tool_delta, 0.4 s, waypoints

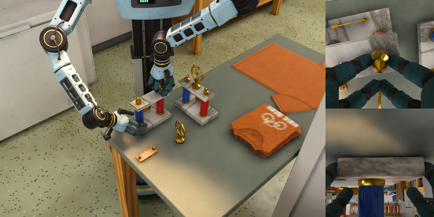R -112 954 963, 60 62 51, -64 0 77, 92, tips 19 -53 130, 19 55 130, -19 44 132, -19 -44 132. L -2 830 1018, 0 100 0, 88 0 48, 15, tips 18 15 130, 19 -15 130, -19 -5 130, -19 4 130. Base. Camera 985, 0 67 74, 100 0 0

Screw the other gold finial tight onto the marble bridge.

R500500500500500500484t500514501i500477501m500490500r500511500 L500496498500500527486t500482492i501529484m500527482r500473482 B500500500
